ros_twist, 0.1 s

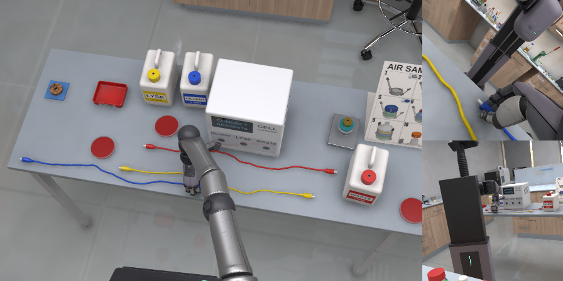R 516 -133 863, -11 -13 -99, -91 41 5, 10, tips 14 26 104, 17 49 105, 3 48 105, -11 44 102. Base. Camera -104 -121 2538, 42 -5 -91, -23 -97 -6

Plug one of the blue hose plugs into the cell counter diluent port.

twist: {linear: {x: 0.006, y: 0.010, z: 0.060}, angular: {x: 0.00, y: 0.00, z: 0.00}}
gripper: {position: 0.000}
thumb: {thumb_x: 0.000, thumb_y: 0.000, thumb_z: 0.000}
index: {index_x: 0.000, index_y: 0.000, index_z: 0.000}
middle: {middle_x: 0.000, middle_y: 0.000, middle_z: 0.000}
ring: {ring_x: 0.000, ring_y: 0.000, ring_z: 0.000}
cmd_vel: {linear: {x: 0.000, y: 0.000}, angular: {z: 0.00}}
